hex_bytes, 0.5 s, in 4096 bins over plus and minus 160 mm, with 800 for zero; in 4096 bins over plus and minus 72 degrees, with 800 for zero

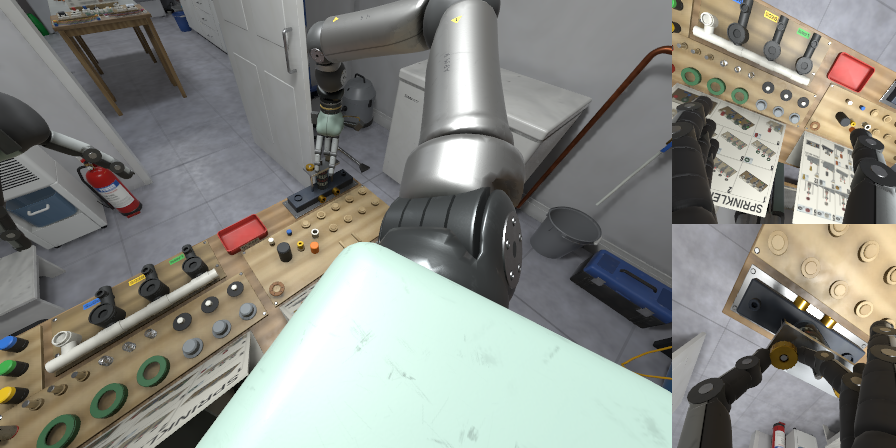R -14 480 660, -1 100 0, -25 0 -97, 21, tips 0 -20 145, 23 85 142, 0 19 146, -23 78 145. L -387 259 250, 0 100 0, 54 0 84, 126, tips 0 76 145, 23 -74 147, 0 -74 147, -23 -74 147. Camera 622, 0 79 62, 100 0 0

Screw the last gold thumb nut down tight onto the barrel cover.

8027FE802800800800C7580079D81080081B7F38008718118008417E57FF8037FF800800800000800800800800800800800800800800800800
